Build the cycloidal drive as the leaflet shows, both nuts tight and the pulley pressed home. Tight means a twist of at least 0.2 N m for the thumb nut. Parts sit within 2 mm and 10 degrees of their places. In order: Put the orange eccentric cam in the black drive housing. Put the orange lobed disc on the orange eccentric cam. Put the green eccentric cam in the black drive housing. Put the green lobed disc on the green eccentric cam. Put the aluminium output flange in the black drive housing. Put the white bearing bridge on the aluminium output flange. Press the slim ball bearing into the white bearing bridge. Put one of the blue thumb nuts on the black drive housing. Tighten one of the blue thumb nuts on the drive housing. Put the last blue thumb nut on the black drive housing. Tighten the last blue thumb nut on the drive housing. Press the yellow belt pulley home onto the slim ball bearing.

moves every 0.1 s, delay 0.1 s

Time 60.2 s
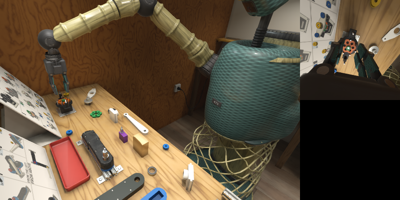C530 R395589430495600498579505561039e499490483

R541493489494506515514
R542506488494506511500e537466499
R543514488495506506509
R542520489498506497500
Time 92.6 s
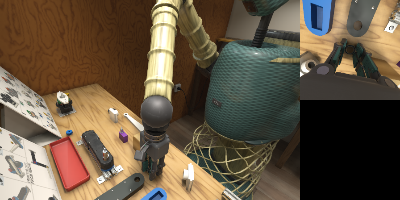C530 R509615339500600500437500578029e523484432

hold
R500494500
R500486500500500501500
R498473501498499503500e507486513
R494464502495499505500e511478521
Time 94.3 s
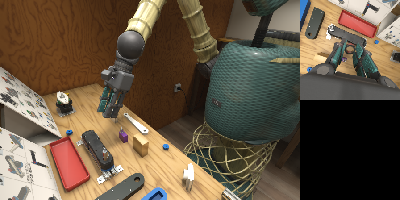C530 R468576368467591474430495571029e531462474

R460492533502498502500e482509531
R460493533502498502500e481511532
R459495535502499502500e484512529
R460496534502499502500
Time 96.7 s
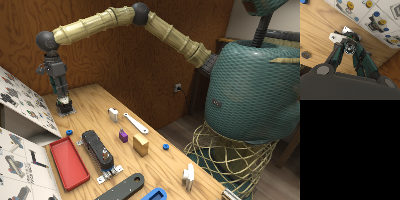C530 R395591427500600500419500559029e488505498

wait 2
R500500499
R501503499
R502504498
R502504499
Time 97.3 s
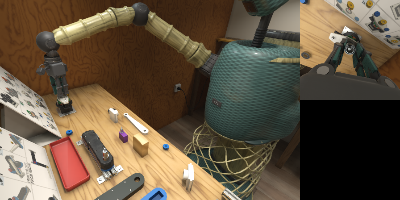C530 R396592427500600500419500559029e488505498

R501503500
R500503500
R500503499
R500502499
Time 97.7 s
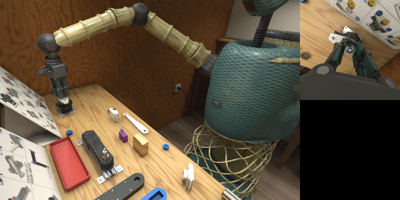C530 R396593427500600500419500559029e488506498

R500502500
R500502500
R500503500
R501503499
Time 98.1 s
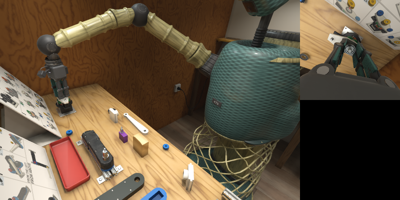C530 R396595427500600500419500559029e488506497

R501503499
hold
hold
hold
R500501500500500500510
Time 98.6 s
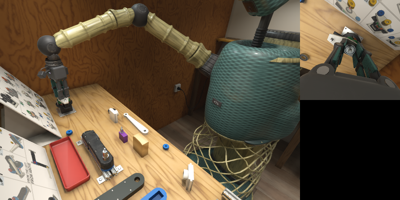C530 R396595427500600500419500559029e488506498

R500500500500500500508
hold
hold
hold
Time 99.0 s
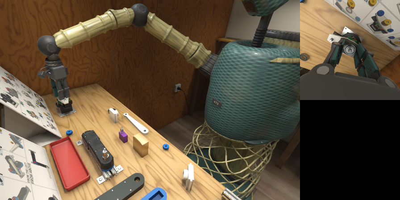C530 R396595427500600500419500559037e488506498

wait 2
R501495499
R500491499
R500492499
R500496499
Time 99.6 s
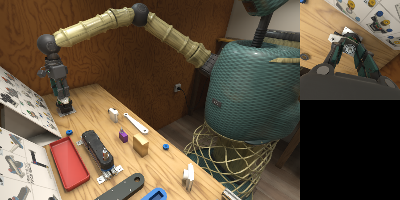C530 R396593427500600500419500559037e488506497

hold
R500499500500500500478
hold
hold
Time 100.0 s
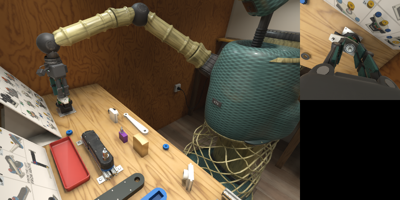C530 R396593427500600500419500559036e488505497

hold
R501501500
R501503500
R500504500
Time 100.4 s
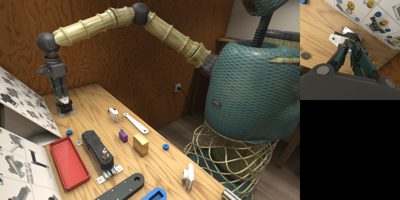C530 R396593427500600500419500559015e488505497

R500504499
R500503499
hold
hold
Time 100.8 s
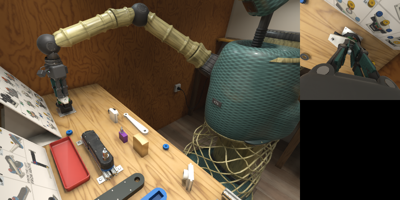C530 R396594427500600500419500559015e488506497

hold
R501497500
R501489499500500501505
R505475493499498504500
R511465485498496507510e514478508
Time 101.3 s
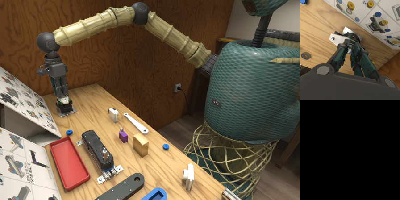C530 R396591427499600500419500559020e488505497

R519468474496495512500e519472510
R525480465495494515507e522470507
R529497459494494515500e520474501
R529511458494494513505e514481494
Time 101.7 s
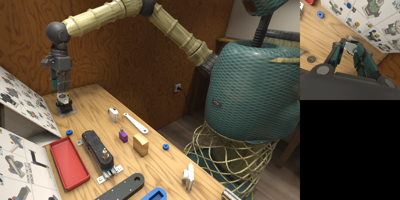C530 R404580414481598493416487553033e496494500

R527525460498493504500e501496482
R524533463503493494500e489512472
R520538465506494488500e481525466
R517538469507494485500
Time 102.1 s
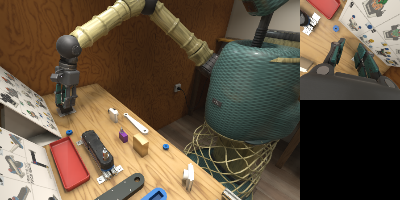C530 R416591398480598491411486544038e497491493

R514534474506495487500
R511529478505496490500
R508521486504497494500
R504513492502498496500
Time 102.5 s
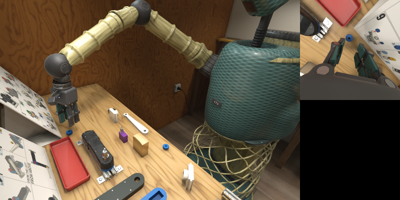C530 R421605387498600499407498537038e490503478

R501506497
hold
hold
hold
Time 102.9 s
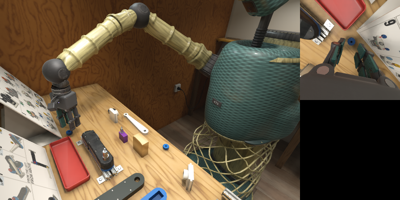C530 R422608386500600500407500536038e489506475

hold
hold
R500503499500500500496
R500507499500500500494
R500512499
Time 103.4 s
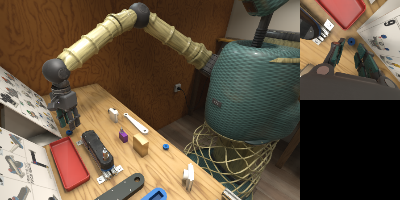C530 R422608386500600500407500536036e488506475

R500514499
R500511499e496506500
R500507500e497505501
R501504500e499502501
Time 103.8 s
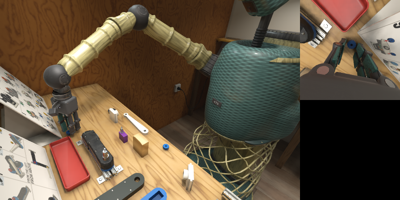C530 R421613385500600500407500536032e487509474

hold
hold
R500500500500500500468
hold
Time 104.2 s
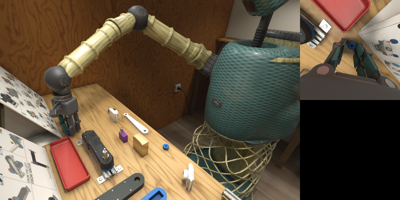C530 R422614385500600500407500536032e487509474

hold
hold
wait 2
R500494500
R500487500500500501500
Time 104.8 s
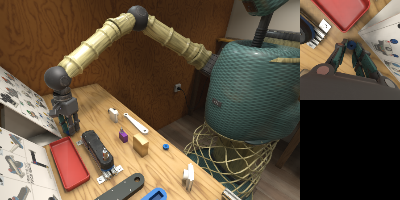C530 R422614385500600500407500536024e487509474

R499475503499500503500
R498466509498500506500
R495460519496501510500e515470530
R491460527494501513500
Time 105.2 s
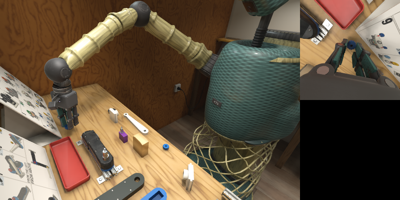C530 R421605387495600498407496536024e490503477

R486463534493501515500
R483467537493501515500
R480470538494502515500e519479539
R476474538496502512500
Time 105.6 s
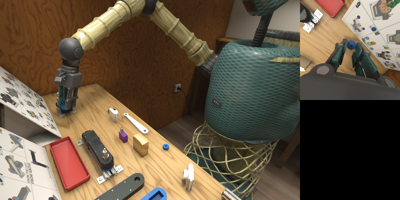C530 R415589401474596489410481539024e499489495

R474479539500501503500
R472483540503501494500
R471490541505502487500e484522513
R471496541506502484500e480527504
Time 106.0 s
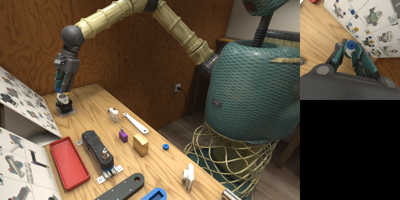C530 R404579418469594488412476541024e501489508

R472505540507502484500e478529496
R474512536506502485500e478530490
R480518529505501488500e481527489
R487521520504501491500e486523491
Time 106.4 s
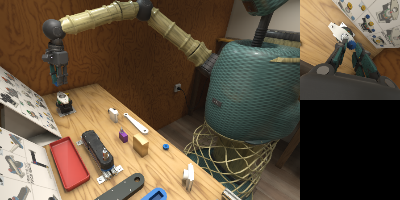C530 R392581435491600496410493542024e492501508

R495517510
R499511502501500498500
R501504500
R500503499501500500500
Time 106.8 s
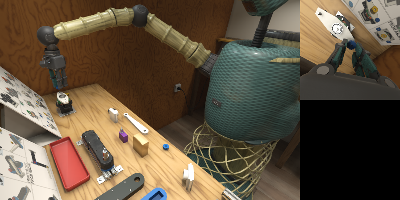C530 R389588441500600500410500543024e488508505

hold
hold
hold
R501500500
hold
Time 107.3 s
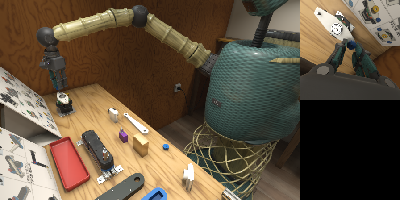C530 R388589441500600500410500543024e487508505

hold
hold
R500500499
R500503498
R500504498
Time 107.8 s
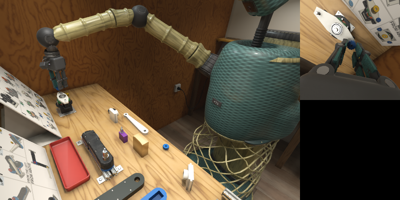C530 R388589441500600500410500543024e487508505

R500504499
R501504500
R501504500
R500505500
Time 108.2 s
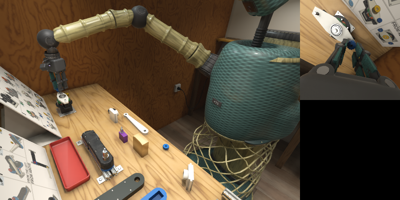C530 R388591440500600500410500543024e487509504

R500504500
R501503499
hold
hold
R500500500
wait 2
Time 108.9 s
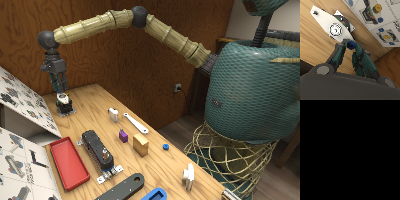C530 R388592441500600500410500543024e487509504

hold
R500500499500500500510
R500500499500500500505
hold
hold
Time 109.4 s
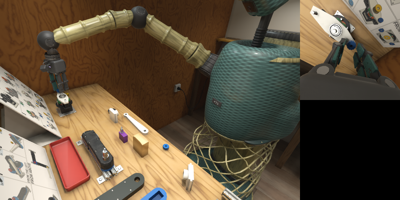C530 R388592440500600500410500543030e486509504

R500499498
R498498493
R496498490
R495499494
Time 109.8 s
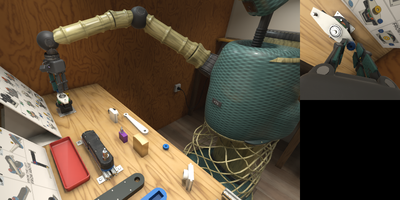C530 R388592439500600500410500543029e486510503

R494500496
R492500489
R492500480
R497500483
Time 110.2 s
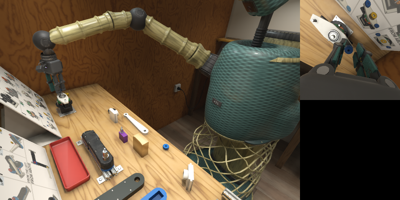C530 R385592436501600500410500543030e485512498

R506500495
R512499511
R514498520
R515498524
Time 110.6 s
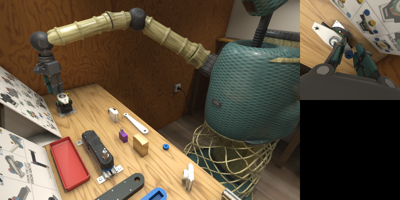C530 R386592434500600501410500543031e485511498

R512498523e506494526
R504498515
R495499504
R490500489
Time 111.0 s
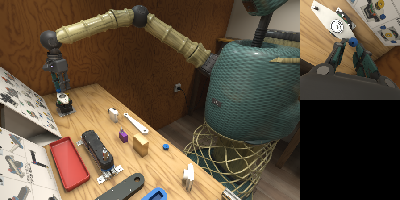C530 R390592443499600500410499543029e487508507

R488501478
R487501475
R490501477
R498501484
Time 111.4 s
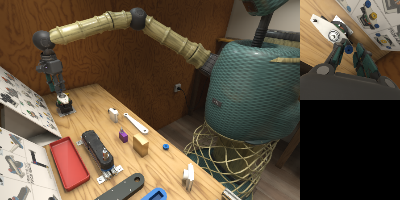C530 R385592436501600500410501543030e485512498

R506500495
R511499510
R513498520
R515498525
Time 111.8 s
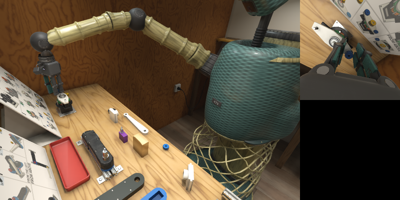C530 R386593434500600501410500543031e485511498

R512498523e508493527
R504498515
R495498504
R490500489
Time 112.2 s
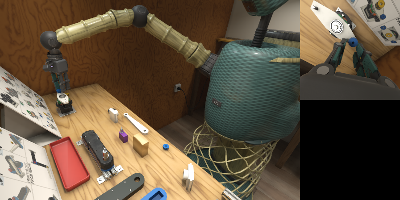C530 R390592443500600500410500543029e487508507

R488501478
R487501475
R490500477
R498500484
